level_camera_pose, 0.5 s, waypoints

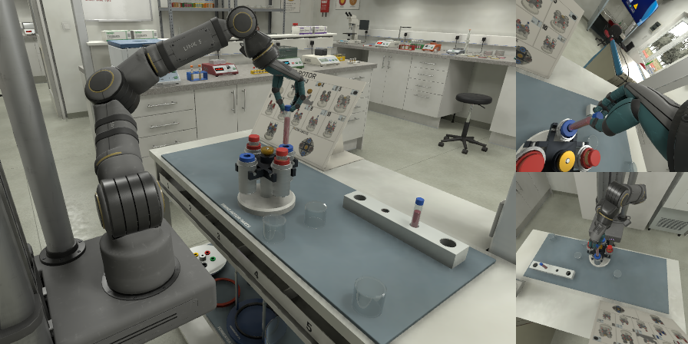R 74 210 840, 3 100 -1, 100 -3 7, 9, tips 13 27 103, 17 49 105, 4 48 105. Base. Camera 462, 0 42 91, 100 -1 0
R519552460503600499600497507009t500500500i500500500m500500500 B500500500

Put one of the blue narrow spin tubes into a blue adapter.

R518556460503600499600497507000t500509498i500494498m500496498
